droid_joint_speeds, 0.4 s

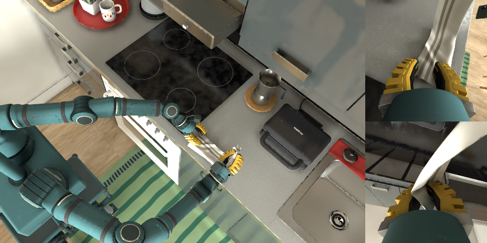R joints -102 -64 -119 83 104 43 155, 655 -577 1067, 94 -4 34, 17 92 -35, 4. L joints -36 96 -10 22 41 37 117, 663 -390 927, 23 -75 -62, -96 -30 0, 32. Torso joints 107. Camera 170 -710 2226, 34 30 -89, 71 -71 3

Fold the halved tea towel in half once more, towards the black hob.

[0.00, 0.00, 0.00, 0.00, 0.00, 0.00, 0.00, 0.93, 0.00, 0.01, 0.00, -0.02, 0.00, 0.00, 0.00, 0.69, 0.000]
